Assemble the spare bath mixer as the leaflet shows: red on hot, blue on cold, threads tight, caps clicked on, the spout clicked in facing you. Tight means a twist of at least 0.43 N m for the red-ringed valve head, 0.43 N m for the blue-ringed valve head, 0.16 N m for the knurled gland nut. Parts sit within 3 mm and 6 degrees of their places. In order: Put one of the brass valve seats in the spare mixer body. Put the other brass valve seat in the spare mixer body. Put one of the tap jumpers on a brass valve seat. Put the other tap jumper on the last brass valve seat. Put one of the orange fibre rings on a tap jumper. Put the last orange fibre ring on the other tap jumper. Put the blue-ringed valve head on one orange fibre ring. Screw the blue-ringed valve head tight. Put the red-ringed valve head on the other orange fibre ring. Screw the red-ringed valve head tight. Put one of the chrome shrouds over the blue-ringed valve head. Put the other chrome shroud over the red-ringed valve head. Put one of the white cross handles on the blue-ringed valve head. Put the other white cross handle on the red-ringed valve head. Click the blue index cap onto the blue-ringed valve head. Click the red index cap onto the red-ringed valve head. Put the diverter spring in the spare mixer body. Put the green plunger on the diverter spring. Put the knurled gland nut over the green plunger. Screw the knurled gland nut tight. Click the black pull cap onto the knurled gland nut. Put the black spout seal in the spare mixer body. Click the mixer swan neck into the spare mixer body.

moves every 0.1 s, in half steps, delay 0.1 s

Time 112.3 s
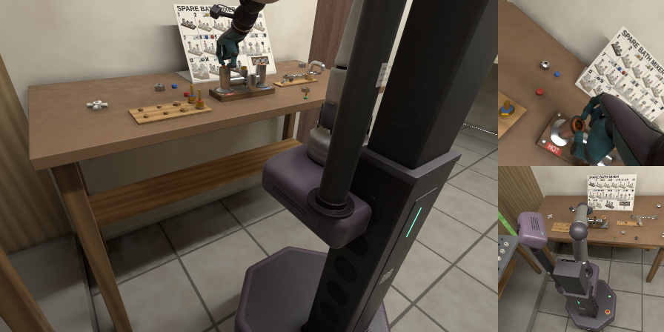C532 R484553488500600500443500582012t517527606i518564608m507544566r490541559l478540553e561469409

hold
R502496500t499501499i500497499
R502494500t500501500i500499500
Rt500499500i500501500
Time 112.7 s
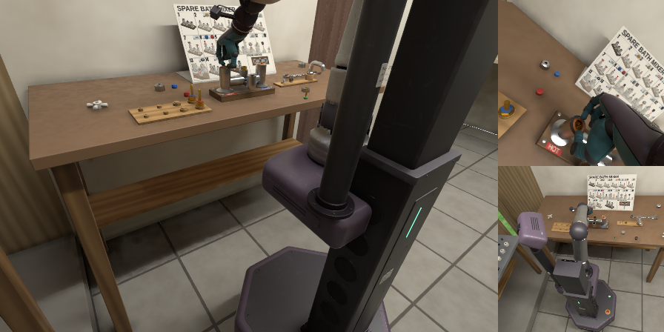C532 R484553488500600500443500582012t517527607i518564608m507544566r490541559l478540553e561469409

R502492500t500496500i500504500
R502486500t499494500i499506500
R501478498t500497500i499507500m500499504r500500502l500499502
R501466498m500499505l500499504
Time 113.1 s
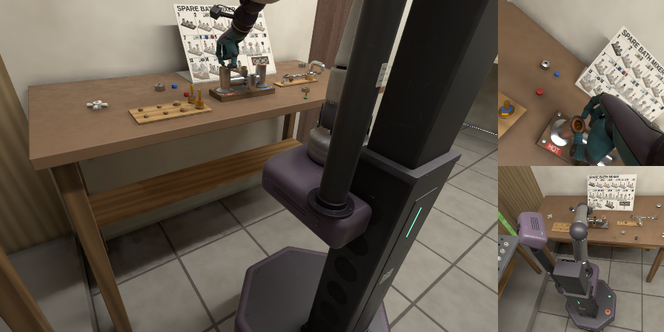C532 R484552488500600500443500582017t517523607i518567608m507544566r490541559l478540553e561469409

R501460498m500500506
R502460500r500500502l501500504
R502464500m500500503r500500502l501499502
Rr500500502l501500502
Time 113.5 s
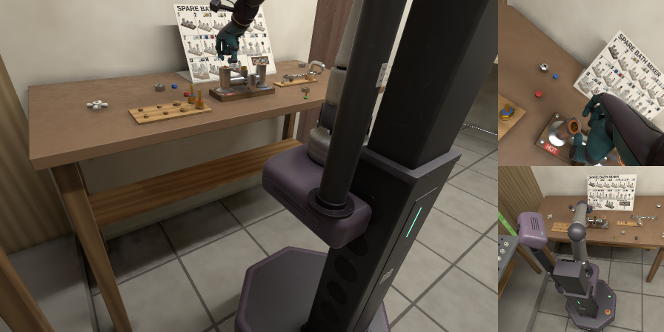C532 R484548488500600500443500582020t517522607i517572608m507544572r490541562l478539557e561469406

Rr500500502
Rr500500502
hold
R502494500r500499501
